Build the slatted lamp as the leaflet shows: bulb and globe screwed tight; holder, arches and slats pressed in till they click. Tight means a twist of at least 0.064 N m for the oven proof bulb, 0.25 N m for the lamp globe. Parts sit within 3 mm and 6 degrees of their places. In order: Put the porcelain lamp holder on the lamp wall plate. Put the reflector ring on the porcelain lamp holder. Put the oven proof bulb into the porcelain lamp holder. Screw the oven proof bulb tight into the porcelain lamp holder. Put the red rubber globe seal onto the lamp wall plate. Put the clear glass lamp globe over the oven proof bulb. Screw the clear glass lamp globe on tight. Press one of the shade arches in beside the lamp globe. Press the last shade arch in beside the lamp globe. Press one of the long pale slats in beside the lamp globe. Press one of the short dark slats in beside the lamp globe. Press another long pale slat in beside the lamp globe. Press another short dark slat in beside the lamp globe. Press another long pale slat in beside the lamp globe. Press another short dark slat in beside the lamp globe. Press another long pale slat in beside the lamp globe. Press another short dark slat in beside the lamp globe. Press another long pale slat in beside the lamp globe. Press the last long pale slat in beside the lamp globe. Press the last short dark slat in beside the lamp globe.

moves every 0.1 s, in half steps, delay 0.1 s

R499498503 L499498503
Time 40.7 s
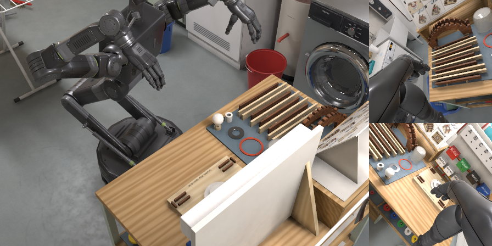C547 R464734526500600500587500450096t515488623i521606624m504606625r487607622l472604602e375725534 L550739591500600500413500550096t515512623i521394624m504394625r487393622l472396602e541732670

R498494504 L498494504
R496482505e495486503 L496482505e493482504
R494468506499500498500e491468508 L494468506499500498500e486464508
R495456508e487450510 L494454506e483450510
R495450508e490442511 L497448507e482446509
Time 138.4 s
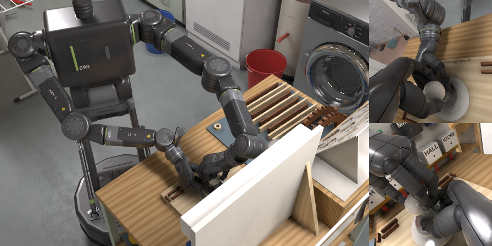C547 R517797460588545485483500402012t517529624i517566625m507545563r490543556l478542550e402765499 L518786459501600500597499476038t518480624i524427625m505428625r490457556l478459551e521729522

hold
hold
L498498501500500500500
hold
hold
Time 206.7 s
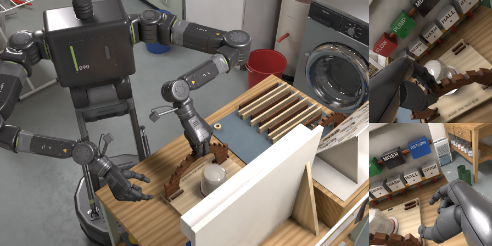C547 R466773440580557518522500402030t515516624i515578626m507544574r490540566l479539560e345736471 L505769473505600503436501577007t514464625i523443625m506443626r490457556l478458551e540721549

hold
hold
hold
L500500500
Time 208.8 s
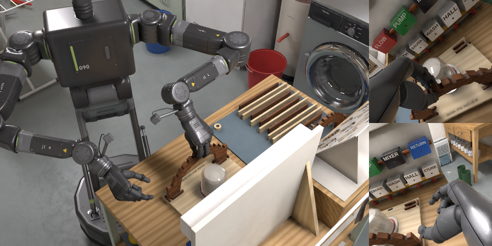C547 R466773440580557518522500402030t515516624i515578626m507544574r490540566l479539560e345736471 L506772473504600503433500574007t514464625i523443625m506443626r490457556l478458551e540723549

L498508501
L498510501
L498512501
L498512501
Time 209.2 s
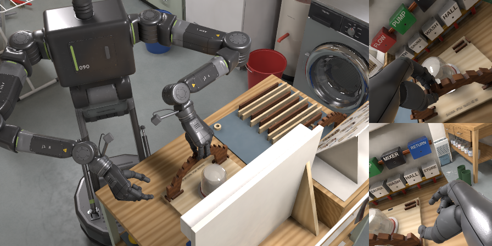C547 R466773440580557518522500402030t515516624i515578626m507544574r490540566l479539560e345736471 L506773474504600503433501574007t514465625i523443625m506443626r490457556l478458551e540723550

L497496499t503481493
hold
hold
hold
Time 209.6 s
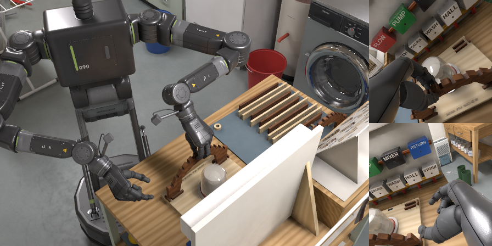C547 R466773440580557518522500402030t515516624i515578626m507544574r490540566l479539560e346736471 L506773474504600503433500574007t514465625i523443625m506443626r490457556l478458551e540723550

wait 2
L496496500t502489497i500504499m500505498
Lt500499500i500501500m500501500
L496494500t500501500i500499500m500499500
L497494502t500501500i499498500m500498500
L497492502t500501499m500498499
L497488502t500502500i500497500m500497500
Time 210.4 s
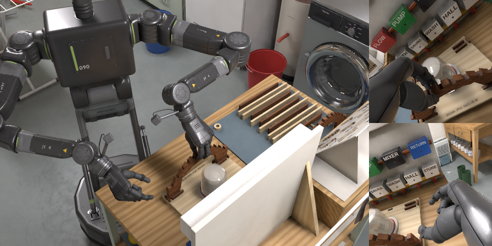C547 R466773440580557518522500402030t515516624i515578626m507544574r490540566l479539560e345736471 L506773473504600503433500574011t514467625i523441625m507441626r490457556l478458551e540723550

L502464503t501506500i500493500m500493500r500502502l500501501
L513440506497502499500t501505500i501495500m500494500r500502506l500502505
L548438518496502498500t501503499r500500505l500501504
L582456532493502497500m500499499r500500503l500501503
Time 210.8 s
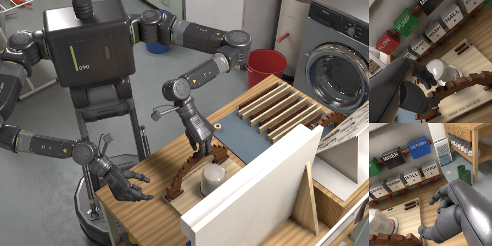C547 R466773440580557518522500402030t515516624i515578626m507544574r490540566l479539560e345736471 L507767474504600502433501575022t514472625i523436625m507435626r490459558l478460553e541721551

L608478540492502495500r500500502l500500502
L615492541491502493500r500500502
L613498542491502493500t500499500r500500503l501500502
L611496541491502493500i500499500
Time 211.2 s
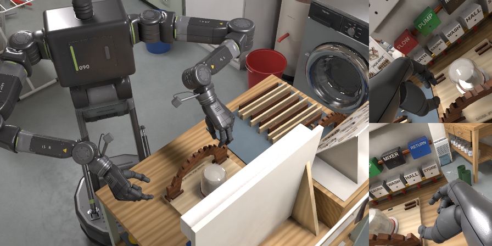C547 R466773440580557518522500402030t515516624i515578626m507544574r490540566l479539560e345736471 L526762480507600498435506575023t515472624i524435625m507434625r490459563l478460556e545720569

L608494545491502496500r500500502l500500502
L608494545491502496500l500500502
L610498548491500493500r500501501
L612500547491500493500r500501501
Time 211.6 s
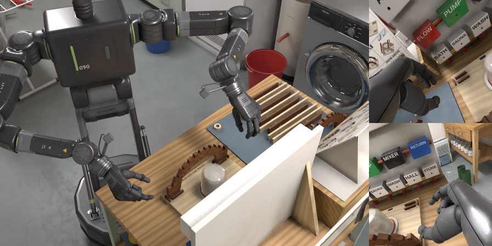C547 R466773440580557518522500402030t515516624i515578626m507544574r490540566l479539560e345736471 L548761488510599492436512576022t515471624i524434625m507434625r490459565l478460559e546720588

L611500546491502493500
L613500545490502494500
L615502545490502494500
L618502549491502493500
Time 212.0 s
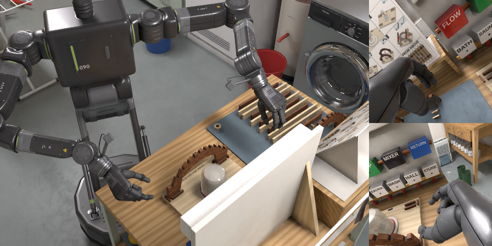C547 R466773440580557518522500402030t515516624i515578626m507544574r490540566l479539560e345736471 L571762497514598486437519576022t515471624i524434625m507434625r490460566l478460560e544718601

L617500547491502493500e494502525
L615498545491502493500e498504515
L611496541490502494500e500504504
L611492541491500493500e503502493
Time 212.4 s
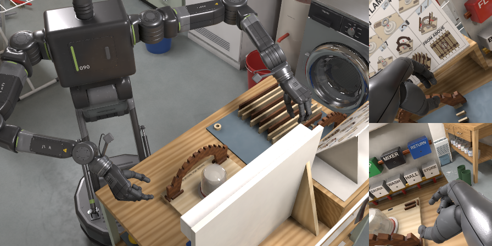C547 R466773440580557518522500402030t515516624i515578626m507544574r490540566l479539560e345736471 L594763505517597480439526575022t515471624i524434625m507434625r490460566l478460560e542718606

L608498540491500493500
L601506537492502495500
L573526529495502496500
L540540516
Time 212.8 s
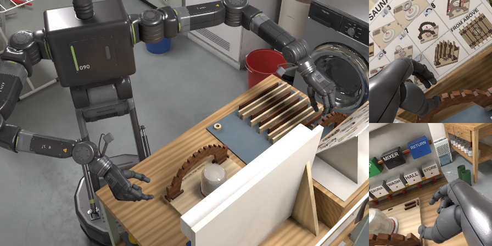C547 R466773440580557518522500402030t515516624i515578626m507544574r490540566l479539560e345736471 L616763513519595475441532574022t515471624i524434625m507434625r490460566l478460560e543719603

L511532507498500497500
hold
L497498502
hold
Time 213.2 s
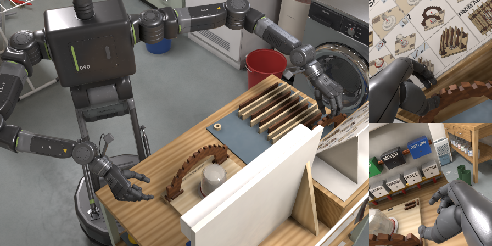C547 R466773440580557518522500402030t515516624i515578626m507544574r490540566l479539560e345736471 L622769515521594473442534574022t515471624i524434625m507434625r490460566l478460560e544719601

hold
L496508498
L496518498
L496524500
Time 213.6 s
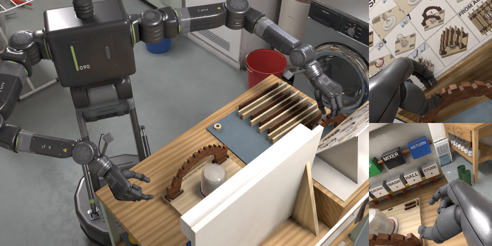C547 R466773440580557518522500402030t515516624i515578626m507544574r490540566l479539560e345736471 L622769515521594473442534574022t515471624i524434625m507434625r490460566l478460560e544719601

L497522502
L498520504
L497518502
L497510502
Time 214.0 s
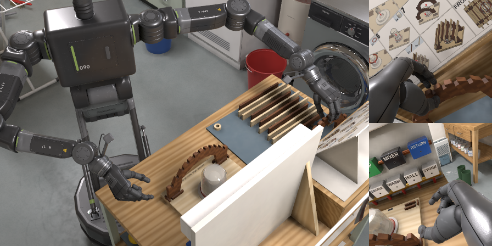C547 R466773440580557518522500402030t515516624i515578626m507544574r490540566l479539560e345736471 L622774515521594473442534574022t515471624i524434625m507434625r490460566l478460560e544720600

hold
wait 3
L496496500
L495496499
hold
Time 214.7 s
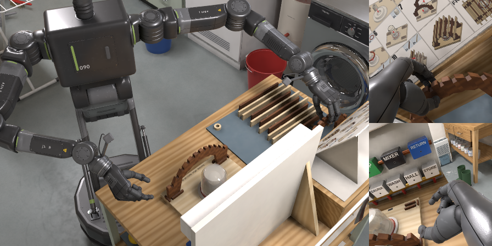C547 R466773440580557518522500402030t515516624i515578626m507544574r490540566l479539560e345736471 L622776515521594473442534574022t515471624i524434625m507434625r490460566l478460560e544720599

hold
hold
Lt500496500i500505500m500505500
hold
Lt500496500i500505500m500505500
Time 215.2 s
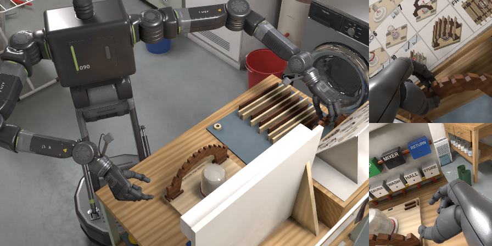C547 R466773440580557518522500402030t515516624i515578626m507544574r490540566l479539560e345736471 L622776515521594473442534574020t515471624i524435625m507435625r490460566l478460560e544720599

Lt500496500i500505500m500505500
Li500505500m500505500
Lt500501500i500506500m500502500
L497480502t500496499i499502499m500501499
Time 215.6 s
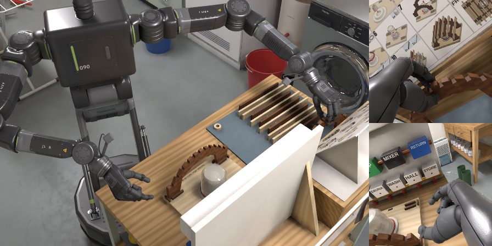C547 R466773440580557518522500402030t515516624i515578626m507544574r490540566l479539560e345736471 L622776515521594473442534574011t515467625i524441626m507441626r490460566l478460560e544720599

L495452503t501488497i499504498m499504498r500499498l501500498
L479434489501500502500t502481494i499506497m499507497r500500497
L451436464i499507497m499507497r500500497l501500497
L425454440503498501500t502483494i498509497m500508497r500500497
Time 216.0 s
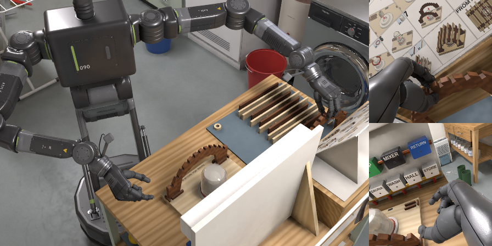C547 R466773440580557518522500402030t515516624i515578626m507544574r490540566l479539560e345736471 L621769515520594473441534574008t515465624i524442626m506442625r490460564l479460558e544719601

L413472428503498501500r500500497l500500498
L408486424504498502500r500500497l500500498
L404494422504498502500r500500497l500500498
L400496422504498502500
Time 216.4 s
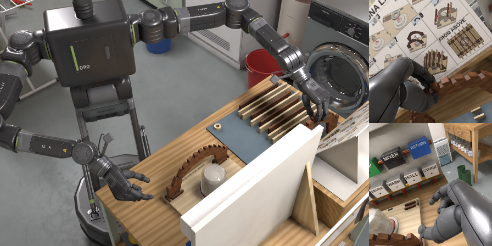C547 R466773440580557518522500402030t515516624i515578626m507544574r490540566l479539560e345736471 L606763502520595476441531574008t515465624i523443625m507443625r490460561l479460555e544719600

L401496424504498502500r500499497l500499498
L400496427504498502500
L400496427504498502500e508500444
L400496427504498502500t501483494r499499499l500499498e509498437
